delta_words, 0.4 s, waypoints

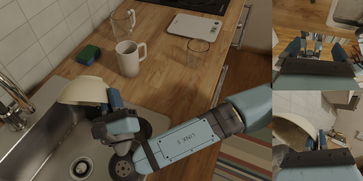R -92 393 311, -21 -39 90, 90 -44 2, 13. L -201 255 -121, 0 100 0, 45 0 89, 94. Camera 1486, -5 77 63, 100 7 0

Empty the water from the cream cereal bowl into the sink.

R right 1 tipnear 2 tipleft 1 close 13 L right 0
